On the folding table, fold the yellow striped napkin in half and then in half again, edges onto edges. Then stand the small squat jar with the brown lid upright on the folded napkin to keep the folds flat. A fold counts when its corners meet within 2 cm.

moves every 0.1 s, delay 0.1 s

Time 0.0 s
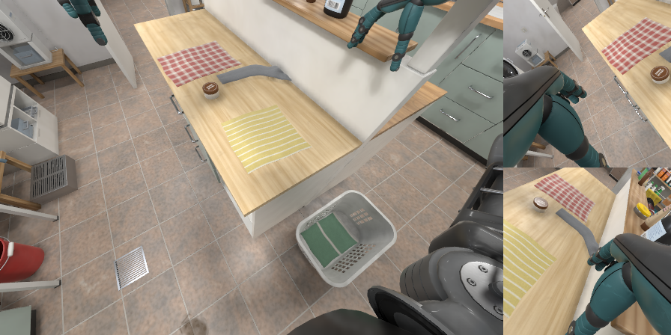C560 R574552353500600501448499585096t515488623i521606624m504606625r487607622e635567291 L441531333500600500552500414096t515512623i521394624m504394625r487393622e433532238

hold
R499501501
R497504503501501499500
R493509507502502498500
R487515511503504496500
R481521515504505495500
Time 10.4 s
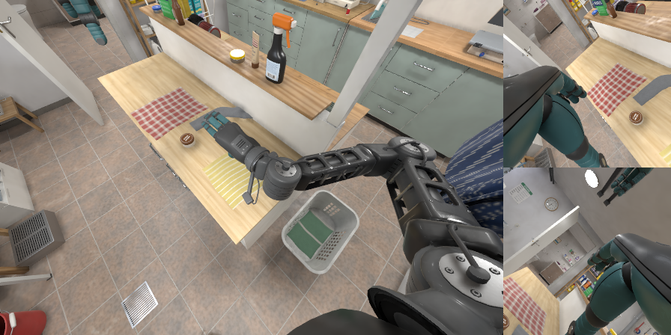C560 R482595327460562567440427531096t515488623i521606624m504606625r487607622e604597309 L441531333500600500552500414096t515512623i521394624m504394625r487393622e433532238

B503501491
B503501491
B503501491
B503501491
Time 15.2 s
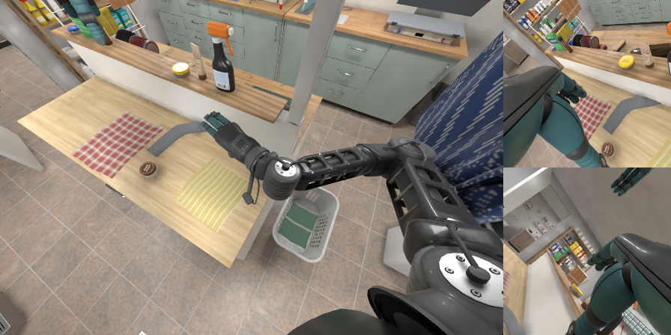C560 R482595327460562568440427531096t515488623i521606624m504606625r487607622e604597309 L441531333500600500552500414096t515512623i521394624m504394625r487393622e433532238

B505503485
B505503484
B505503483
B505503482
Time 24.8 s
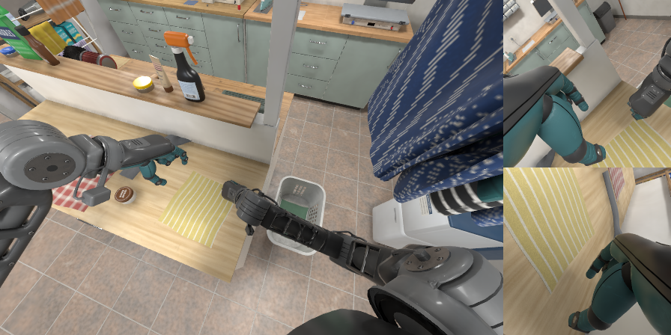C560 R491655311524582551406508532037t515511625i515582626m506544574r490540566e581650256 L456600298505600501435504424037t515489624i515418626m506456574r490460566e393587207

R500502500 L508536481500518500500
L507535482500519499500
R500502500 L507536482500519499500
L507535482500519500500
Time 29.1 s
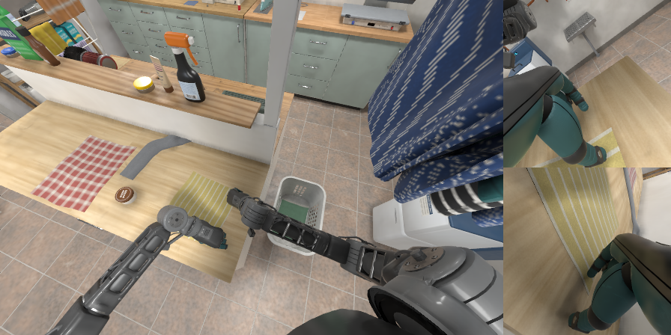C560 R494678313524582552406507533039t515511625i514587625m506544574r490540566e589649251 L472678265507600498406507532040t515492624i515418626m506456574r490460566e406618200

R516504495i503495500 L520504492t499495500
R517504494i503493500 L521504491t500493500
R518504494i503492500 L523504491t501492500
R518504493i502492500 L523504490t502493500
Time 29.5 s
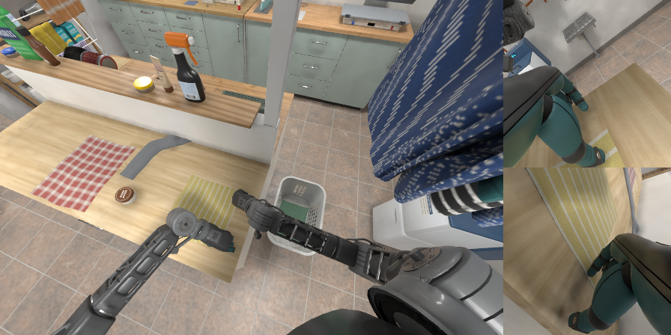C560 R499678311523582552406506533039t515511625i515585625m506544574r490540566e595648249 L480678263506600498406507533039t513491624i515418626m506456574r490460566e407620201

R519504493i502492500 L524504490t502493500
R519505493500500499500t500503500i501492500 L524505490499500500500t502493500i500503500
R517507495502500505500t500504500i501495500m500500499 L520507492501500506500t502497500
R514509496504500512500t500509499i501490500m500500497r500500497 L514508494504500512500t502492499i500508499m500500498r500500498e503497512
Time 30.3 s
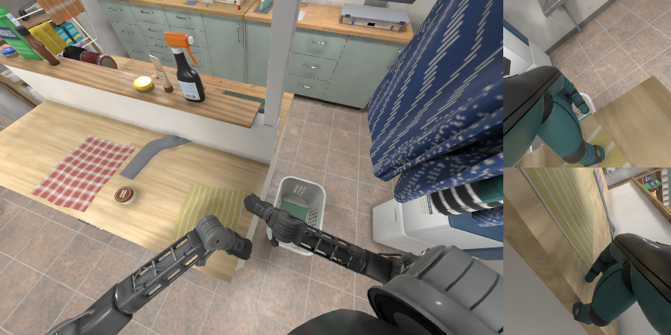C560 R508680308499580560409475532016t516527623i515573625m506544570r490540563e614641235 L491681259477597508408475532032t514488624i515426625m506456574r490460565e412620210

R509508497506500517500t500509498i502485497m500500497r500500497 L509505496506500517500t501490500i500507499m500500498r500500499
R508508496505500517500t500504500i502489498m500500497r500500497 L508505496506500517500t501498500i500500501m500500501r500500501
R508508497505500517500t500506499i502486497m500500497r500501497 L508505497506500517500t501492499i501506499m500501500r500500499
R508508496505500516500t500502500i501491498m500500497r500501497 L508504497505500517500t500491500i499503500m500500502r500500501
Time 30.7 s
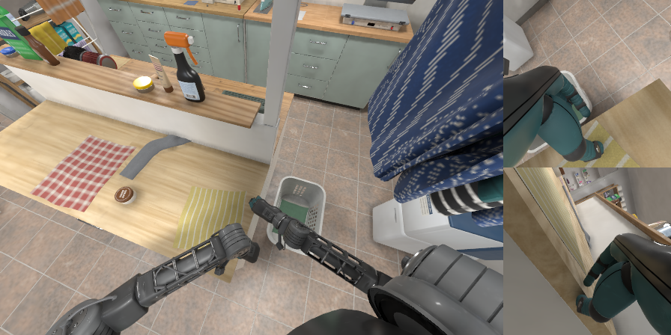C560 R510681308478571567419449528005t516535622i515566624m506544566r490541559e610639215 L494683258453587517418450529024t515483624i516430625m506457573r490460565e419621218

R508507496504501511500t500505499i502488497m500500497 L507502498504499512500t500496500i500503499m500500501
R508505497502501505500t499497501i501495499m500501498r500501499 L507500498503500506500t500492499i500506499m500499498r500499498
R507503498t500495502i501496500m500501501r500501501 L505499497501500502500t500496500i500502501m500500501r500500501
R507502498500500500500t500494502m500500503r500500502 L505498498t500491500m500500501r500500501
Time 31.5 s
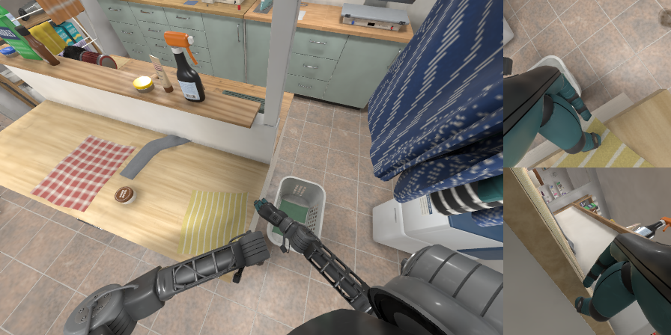C560 R513682306471565570425439526006t516533623i516564625m506544567r490542559e603637203 L496682257443580520425440526009t515472625i515438626m506457574r490460566e424621222

R498499501i501494499r500499501 L498499501t500494500i501505500
R498499501 L498498501t500496500i501505500
R498499501i500496499 L498498501t500495500
R498499501 L497499500t500494500i500505500
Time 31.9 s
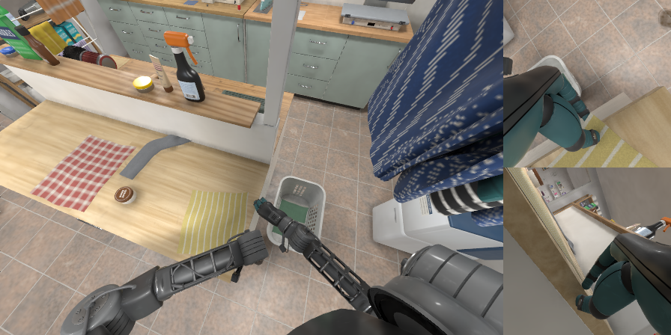C560 R512681307471565570425439526002t516536623i516560624m506544568r490541560e603638204 L495681257443580520424440526002t515467624i516444626m506457574r490460566e424621222

R499498500m500500501 L498498500i500505500
R498495500499500499500t500503499i501497499 L499496500t500494500i501506499
R495487502498500494500i501496499 L496488501498500494500t500493500
R492479504496500489500t500504499i500496499 L491480503496500489500t500493500i500501500
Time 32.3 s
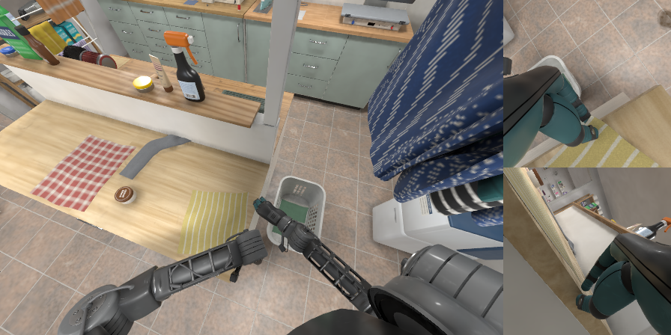C560 R511678307474567569423442527000t516537623i517557623m506544568r490541560e607638209 L495679257446582519423443527000t515462625i517448626m506457574r490460566e422620221

R488475505495500486500t499499502i499502502m500500506r500499506 L487476505495500486500t500492499
R486476505495500485500i499503502 L485476506495500485500t500492499
R482478505495500485500t499500502i499501502 L480478506495500485500t501491497i502510497m500500499r500500499
R481480505495500486500t499504501i500497501 L480480506495500487500t502485494i503517494m500500497r500500497
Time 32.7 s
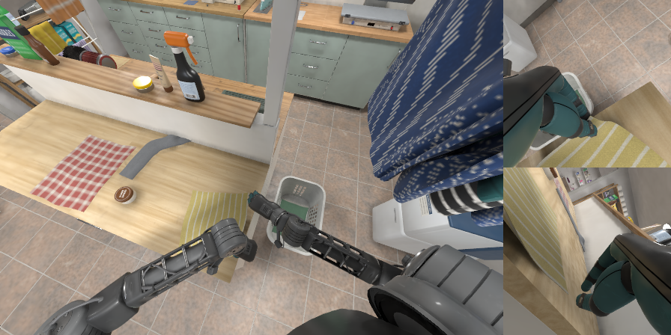C560 R506669309489576564413462530000t515537624i516558625m506544574r490540566e616639236 L489669259465593513412462530000t515458626i516445626m506457574r490460566e412616214

R488488503497500491500t500505500i501496500 L487488504497500492500t502479491i504523490
R496496501t500505500i501494500 Lt502478492m500500497r500500497
R501501499499500499500t501505498i501495498 Lm500500497r500500497
Rt501511496i502489496m500500498r500500498 L500500500500500500500m500500497
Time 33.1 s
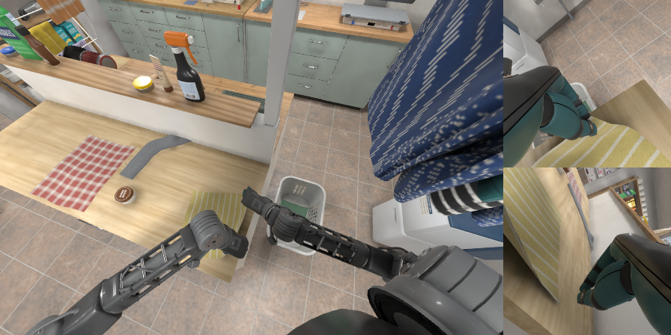C560 R503666310495579562410470531000t515542625i516554626m506544574r490540566e612641243 L486666260471595510410470531000t515457625i517448626m506457570r490460562e409615211

Rt502517494i503483493m500500497r500500497 Lm500500497r500500497
Rt500505499i500497499m500500497r500500497 L500500500m500500497r500500497
Rt500502499i499501500m500500497r500500497 Lm500500497
Rt500502499i499502500m500500499r500501499 Lm500500497r500499498
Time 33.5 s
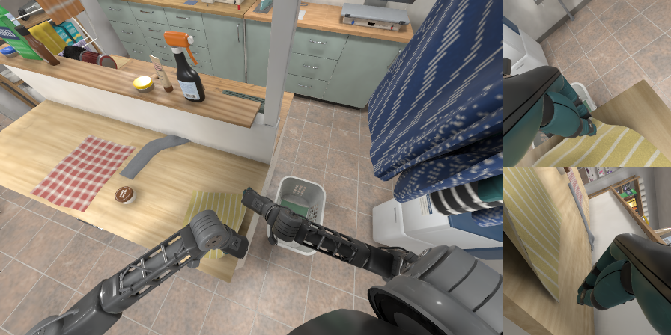C560 R503666310495579562410470531000t514541625i517552626m506544571r490540563e613641243 L486666260472595510410470531000t514457625i517448626m506456566r490460558e408615211

Rt501506498i501495498 Lm500500497r500499498
Rm500500499r500501500 Lm500499498
Rr500500499 Lr500499499
Rm500500498 Lm500499499
Rr500500499 Lr499498499
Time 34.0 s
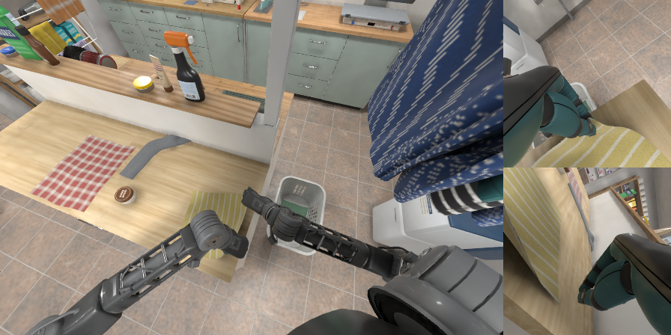C560 R503666310495579562410470531000t514542624i517553626m506544568r490541561e613641243 L486666260471595510410470531000t513457625i517448626m506455563r490457556e409615211

Rt501504498
hold
Rr500500499
Ri501495499
Ri501496499
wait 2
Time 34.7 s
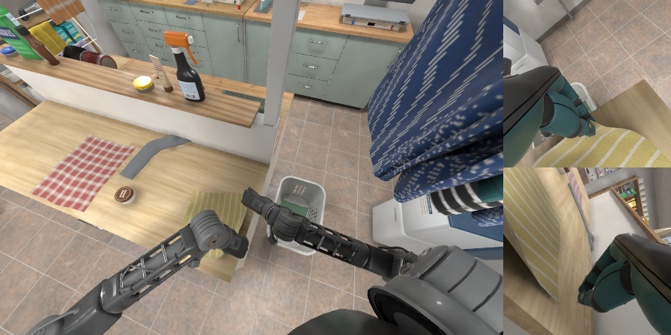C560 R503666310495579562410470531000t515541624i518551626m506544568r490541560e613641243 L486666260471595510410470531000t513457625i517448626m506455563r489457556e409615211

Rt500504499i500499499
Rt500503499i499500500m500500501r500500502
Ri499501500m500500502
Ri500501500m500500503r500500503
Rt501505498i501498499m500500501r500500501
Rt501504499i501500500
Rt501503499i500501500
Rm500500501
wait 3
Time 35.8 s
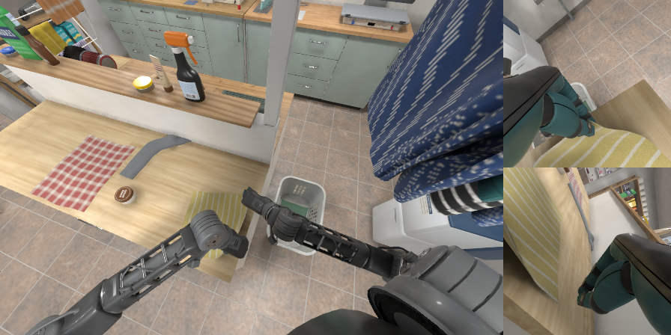C560 R503666310495579562410470531000t514539624i518550625m506544571r490541563e613641243 L486666260471595510410470531000t511456625i517449625m506455563r489457556e409615211

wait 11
Lt506480493
Rt500503498i500502500
hold
Rt500504498i500501500
Rt501505499i501500500m500500499r500500499
Rm500500498
Ri501501500r500500499 L501501500
R500500500497499498500t500497500i499507502 L504504499501500503500
R500501500493499496500t500482501i498523503m500500503r500500502 L509508497502500506500
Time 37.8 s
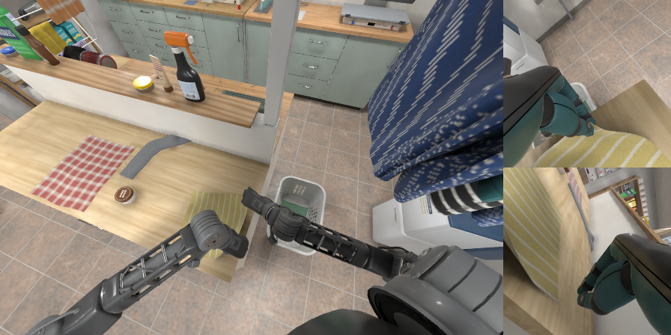C560 R503666310495579561410470531000t514539624i519550625m506544570r490541562e613641244 L486667260471595510410469531000t511456625i517449625m506455563r489457556e409615212

R500501501491499494500t500470500i498536502m500500504r500499504 L511510497502500507500
R499502500491499494500i498529499m500500504 L511510496502500507500
R499501501491500495500i498517497 L510511497503500507500
R500502501491500494500t501495500i499505497 L509511497503500507500
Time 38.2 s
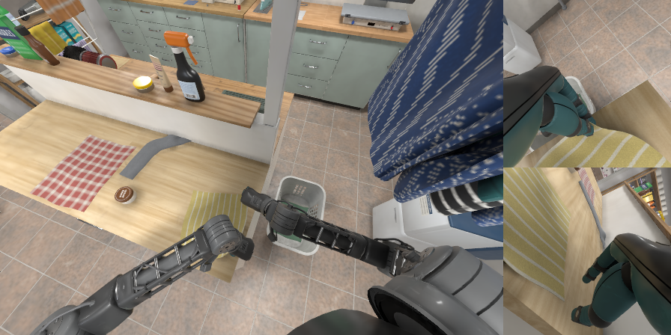C560 R503667310501586551407482533036t514512624i516581628m506544574r490540566e610642251 L490671259461591513414459530000t511456625i517449625m506455563r489457556e414617216

R499501501491499494500t501500500i499501498 L508512497502500507500
R499501500491499494500 L508512498502500507500
R500502500491499495500i500499500 L508511498503500507500
R500502500491499495500t500501500i500499500 L506509498503500507500
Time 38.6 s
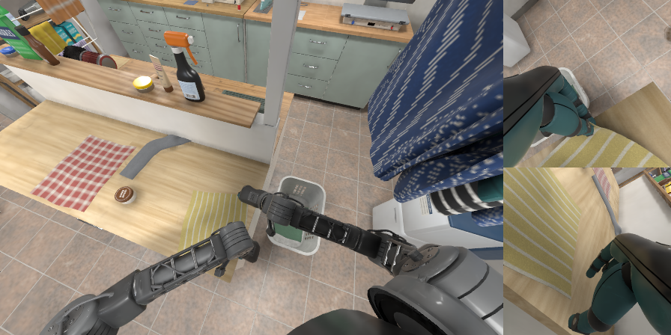C560 R503667309508592539406494534039t515510624i515583625m506544574r490540566e606642257 L493676258452586516419449528000t511456625i517449625m506455563r489457556e419619220

R500502501491499494500 L505508498503500507500
R499502501492500494500 L505508498502500507500
R499511501494500496500t500501501i500499500 L503506499501500505500
R500520500496500498500t500501500
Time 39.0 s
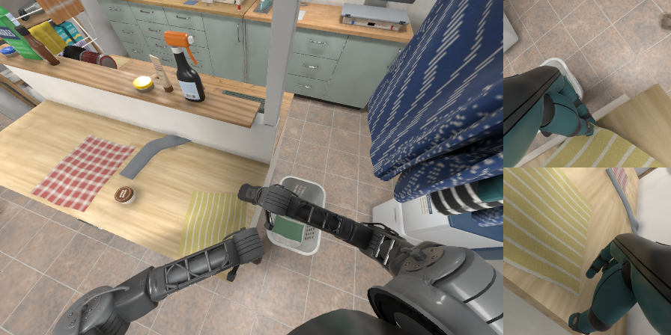C560 R503669309515595528406505533037t515511624i515582626m506544574r490540566e602643262 L495679257443580520424440526000t510456625i517449625m506455563r489457556e423620223

R500520500498500499500t500501500
R500515499 L500500499
R500512500
R500511500
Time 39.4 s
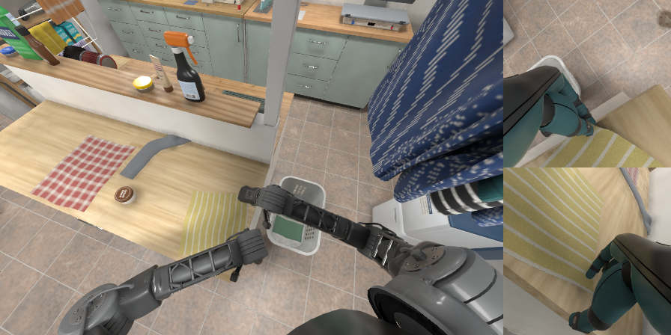C560 R503677309517595526406508533036t515512624i515582626m506544574r490540566e602643260 L495679257443580520425439526000t510456625i517449625m506455563r489457556e423620223

R500507500
Ri500502500
R502506499499500498500i500503500
Ri500504500
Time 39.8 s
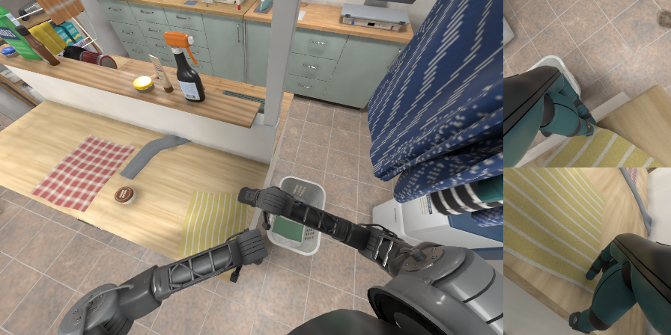C560 R502678309515595526406506533035t515512624i515579625m506544574r490540566e602643260 L495679257443580520425439526000t510456625i517449625m506455563r489457556e423620223

hold
Ri501504501
R504506500i501505501
R506506499
R509506499i501505501 L500500500
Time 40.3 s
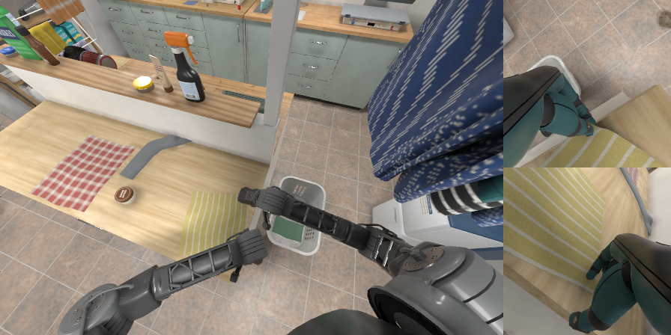C560 R503677309515595526406506532035t515512624i515581625m506544574r490540566e603643260 L495679257443580520425439526000t510456625i517449625m506455563r489457556e423620223

R510506499499500499500t500501500i501501500
R511509499502501504500t500505500i501493500
R512511499504501511500t500511499i501485499m500500497r500500497
R514511498505501515500t501515498i502479498
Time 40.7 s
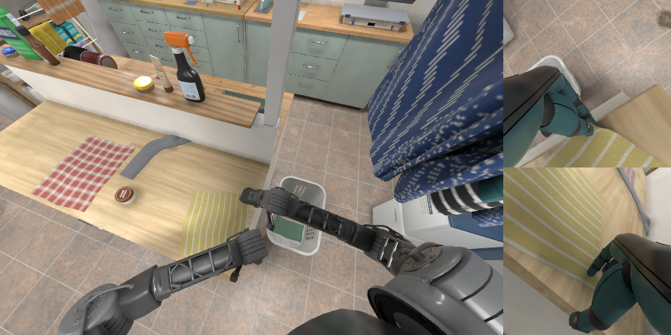C560 R505678309509595529405499532035t515515624i514586625m506544574r490540566e610641256 L495679257443580520425439526000t510456625i517449625m506455563r489457556e423620223

R513511498505501516500t501511499i502482499m500500497r500500497
R511511498505500516500t501511498i502483498m500500497r500500497
R511511498506500516500t500507499m500500497r500500497
R512511498506500516500t500508498i502484497m500500497r500500497
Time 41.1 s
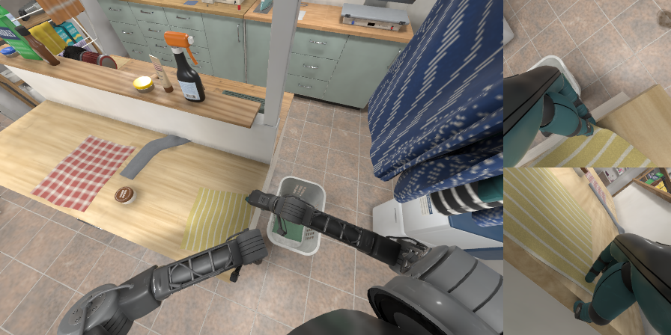C560 R508680309484592537409472531014t516530622i515572625m506544570r490540561e621635245 L495679257443580520425439526000t510456625i517449625m506455563r489457556e423620223

R510511497505501516500t500504500i502487498m500500497r500501497
R510510498505501516500t500505499i502485497m500500497r500501497
R510510498505500515500t500503500i502487498m500500497
R510508498504500511500t500503499i502487497m500500497r500501498
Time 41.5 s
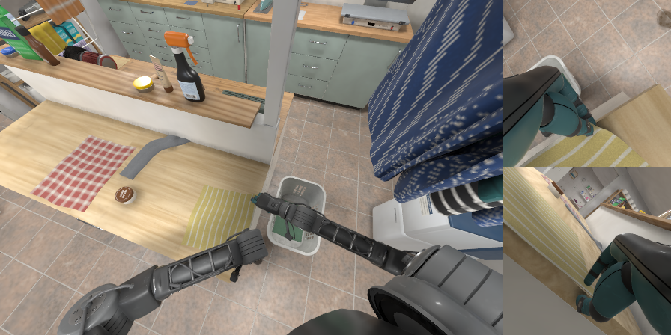C560 R511681308461581545420447527005t516536621i515568624m506544566r490541558e625633236 L495679257443580520425439526000t510456625i517449625m506455563r489457556e423620223

R509506498502501506500t499497501i501492499m500501498
R508504499t500496502i501494499m500501501r500501501
R506503499m500500502r500500502
R503502500i501493499m500499503r500500503
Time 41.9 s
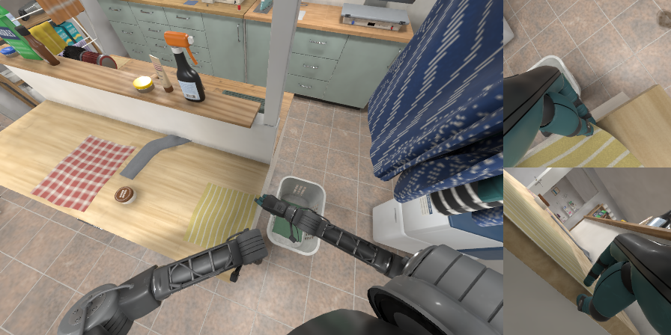C560 R514682308455575548425439526007t516534623i515567625m507545564r490542557e625632233 L495679257443580520425439526000t510456625i517449625m506455563r489457556e423620223

R501501500t500501500i501492499
R499501500m500500502
R499501500i501492499r500500501
R498501500t500502500
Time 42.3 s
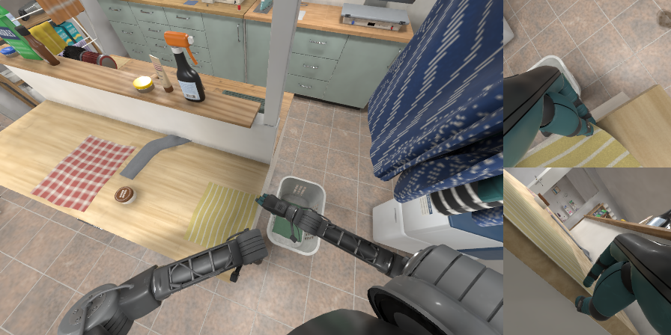C560 R513681308455576548425439526005t516534623i515565625m507544567r490542559e625632233 L495679257443580520425439526000t510456625i517449625m506455563r489457556e423620223

R498500501
Rt500502500i501494499
R498500500t500502500i501494499m500500501
R499499500r500499501
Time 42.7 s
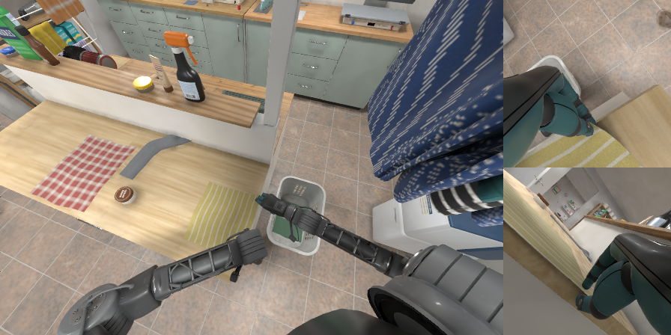C560 R513681309455576547425439526002t516536623i516561625m507544567r490542560e625632233 L495679257443580520425439526000t510456625i517449625m506455563r489457556e423620223

R499497500t500502500i501495499 L499499500500500499500
R496489501498500495500t500503499i501495498 L496491501498500494500
R492480503496499489500t500504499i501494499r500500499 L492481502496500489500
R487474505495499486500t500505499i501495499m500500499r500501499 L488475505496500486500
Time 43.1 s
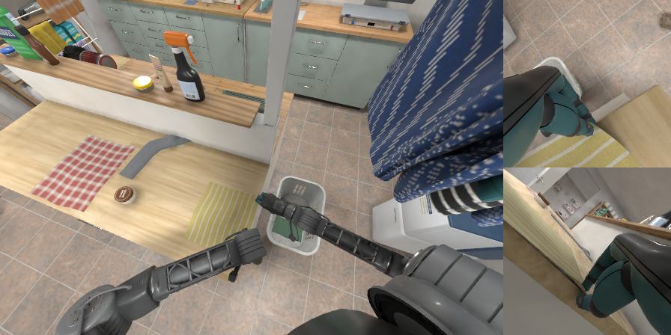C560 R512678309459579546422444527000t516539623i517555623m507544568r490541561e626632237 L494677257447583518421444527000t510456625i517449625m506455563r489457556e419619220

R485475505495500485500t500505499i500495499r500501498 L485475506495500486500
R481476505495500485500t500507498i501493498m500500498 L481477506495500486500
R480478506495500486500t500509497i501492497r500500498 L480479507496500486500
R487486504496500491500t501510496i502490496m500501498 L486487504497500491500
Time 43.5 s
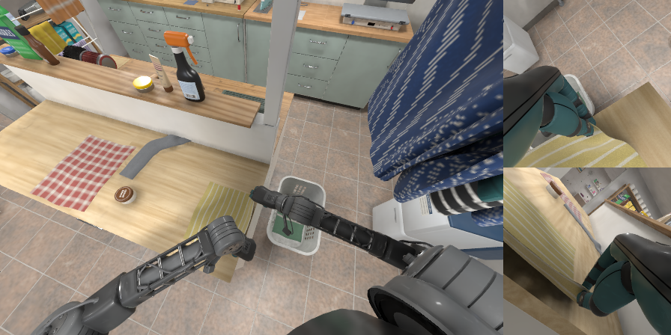C560 R505668311477589540412464530000t516539623i517554624m507544567r490542559e620635252 L488667260466593512412464531000t510456625i517449625m506455563r489457556e410615213

R495495501498500496500t501512496i502489496m500501498r500501498 L494495501
Rt501513495i502488495m500501498
Rm500500498
hold
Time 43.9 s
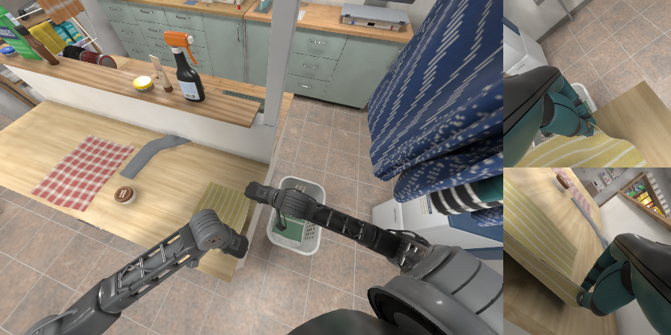C560 R503665311482591537410470531000t516539623i517554624m507545564r490543557e618636254 L486664260471595510410470531000t510456625i517450625m506455563r489457556e408614211

Rr500500499
hold
hold
hold
hold
Rm500500499
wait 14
L500500500500500499500
hold
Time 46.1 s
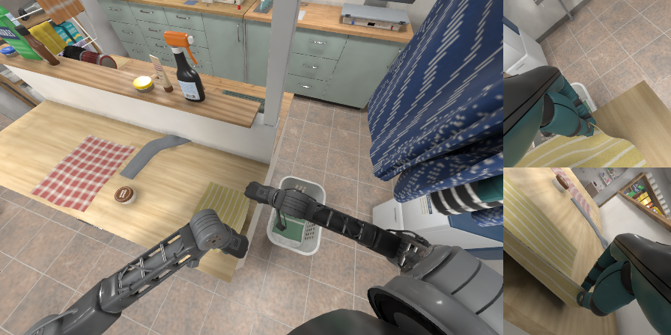C560 R503665311482591537410470531000t516539623i517554624m507545562r490543556e618636254 L486664260471595510410469531000t510456625i517450625m506455563r489457556e408614211

hold
hold
hold
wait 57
R489494504498500494500 L490495503498500494500
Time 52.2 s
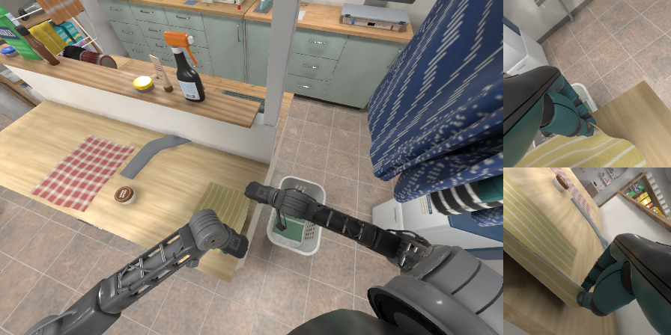C560 R503665311482591537410470531000t516540623i517554624m507545562r490543556e618636254 L486664260472595510410470531000t510456625i517450625m506455563r489457556e408614211

R478488507496500488500t501512496 L479489505495500488500t506481493i503518492
R470485509495500486500i502489496 L469487508495500486500t506482493
R471488508495500485500 L470489508495500486500i503517493
R469490508495500485500 L470492508495500486500t507482494
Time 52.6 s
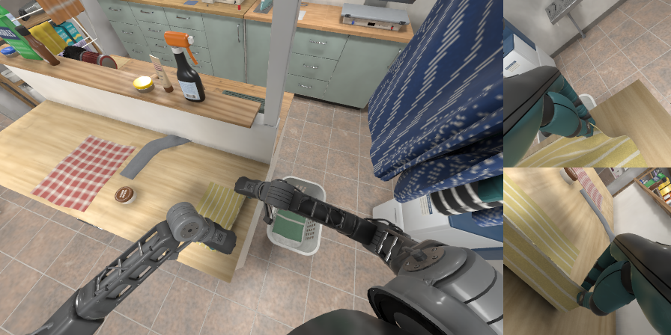C560 R494661314500595531406489533000t516540623i518554624m507545562r490543556e599642267 L476660263490599504406490533000t510457625i517450625m506455563r489457556e403612204

R468492509495500485500i501489496 L469494509495500485500
R468496509495499485500 L469498509495500485500
R468499509495499485500 L468501509495500486500
R469503509495500485500 L469504509494500486500
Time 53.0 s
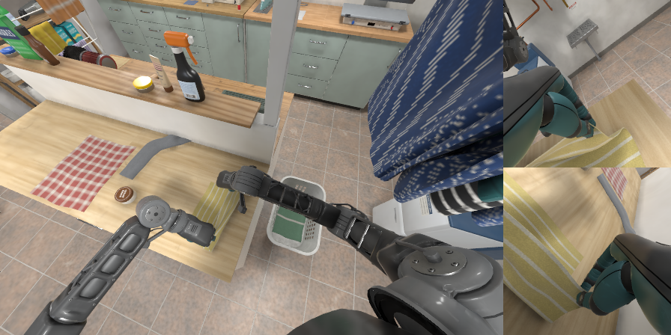C560 R481659318521595524406513532000t516539623i517553624m507545562r490543556e575641279 L464658267512599496406513533000t510458625i517451625m506455563r489457556e400612199

R469506509495500486500 L470507508494500486500
R471509508495500486500e455481519 L472510508495500485500
R473511507495500486500e460477521 L474513507495500486500
R476514508496500488500e466477518 L477516507496500488500
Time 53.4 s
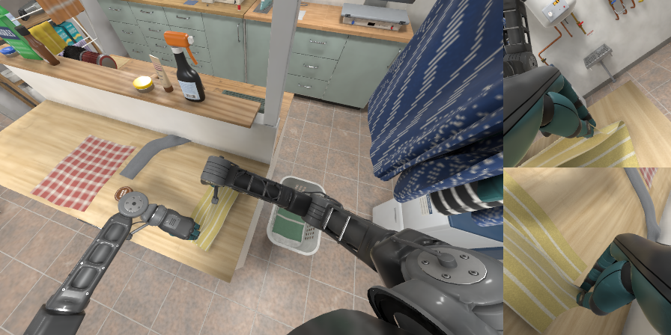C560 R469662321541589517411535531000t516539623i517553624m507545562r490543556e555634287 L452662270533594489412535531000t509458625i517451625m506455563r489457556e402614200

R479517507497500491500e472480513 L480518506497500491500
R483519505499500495500e480487505 L483519505498500495500
R486519504 L486520504
R489521503 L489521503
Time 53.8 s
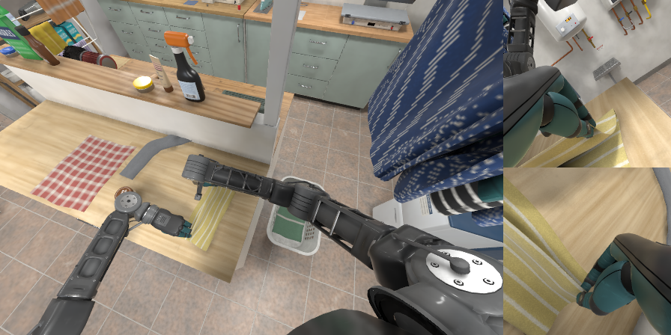C560 R462670324550586515415544530000t516539624i517553624m507545562r490543556e545628290 L445670272542590486415544529000t509458625i517452625m506455563r489457556e406617204

R492521502 L491521502
R496513501 L496513501
R499505500 L499505500
Lt507481494
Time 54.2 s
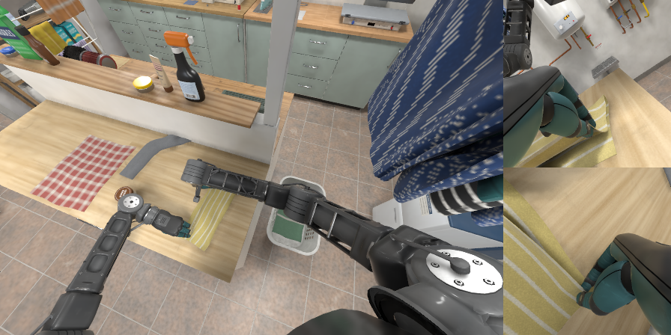C560 R459676324549586515415544530000t516539623i517553624m507545562r490543556e543628288 L443675273542590486415544529000t509457625i517451625m506455563r489457556e408618206

hold
R500500500
hold
hold
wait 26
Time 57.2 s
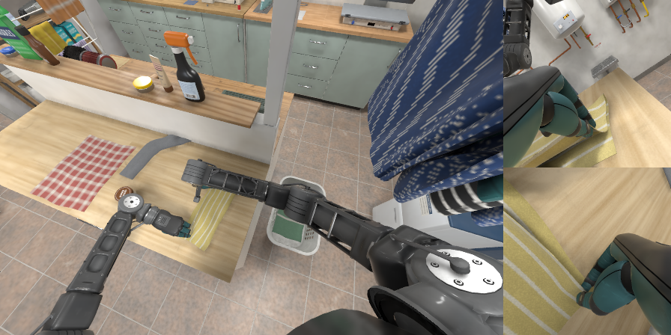C560 R459676324549586515415543530000t516539623i517553624m507545562r490543556e543628288 L443675273541590486415544529000t509457625i517451625m506455563r489457556e408618206

hold
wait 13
L491500503
L484500506
Rt500508497i501494497m500500502r500499502 L488500506t507488496i502509496m500500502r501501502
